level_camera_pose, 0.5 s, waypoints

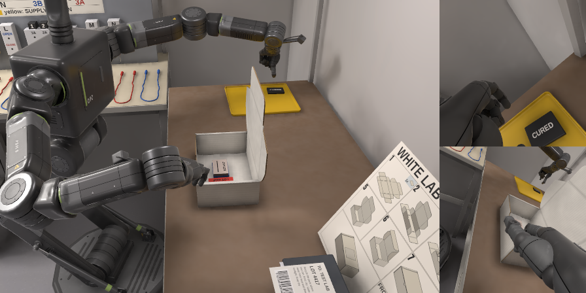R -105 599 699, -6 98 17, 29 -14 95, 0, tips 65 95 80, 23 80 105, 5 84 111, -13 78 106, -32 69 91. L 208 632 1484, 0 100 1, 1 1 -100, 38, tips 15 -10 114, 15 -84 115, 6 -44 75, -10 -40 66, -21 -40 60. Base. Camera 720, -1 56 83, 100 1 0
R474650425494598517529486595000t500500500i500500500m500500500r500500500l500500500 L552658621500600501501501400038t500500500i500500500m500500500r500500500l500500500 B500500500

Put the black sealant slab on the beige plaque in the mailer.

Ri500501500m500500499r499501500 L555668621500600501502501400039l499500500
